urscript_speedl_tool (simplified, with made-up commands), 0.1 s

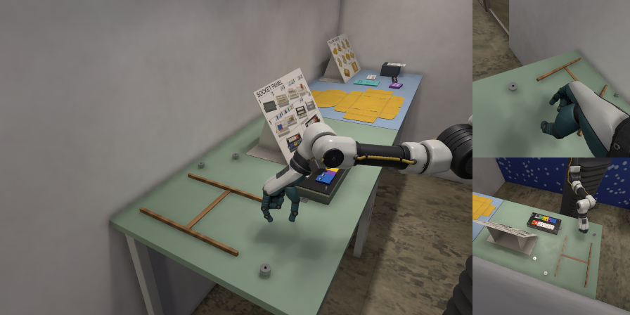R 92 521 616, 7 98 -16, -99 9 11, 24, tips 15 20 125, 15 74 125, 6 43 74, -10 40 66, -22 39 60. Base. Camera 599, -2 48 87, 100 4 0

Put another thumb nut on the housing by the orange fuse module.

speedl(in_tool([0.148, 0.082, 0.021, -0.04, -0.20, -0.59]), a=5)
rq_move(191)
set_thumb([0.000, 0.000, 0.000])
set_index([0.000, 0.000, 0.000])
set_middle([0.000, 0.000, 0.000])
set_ring([0.000, 0.000, 0.000])
set_little([0.000, 0.000, 0.000])
set_base([0.000, 0.000, 0.00])
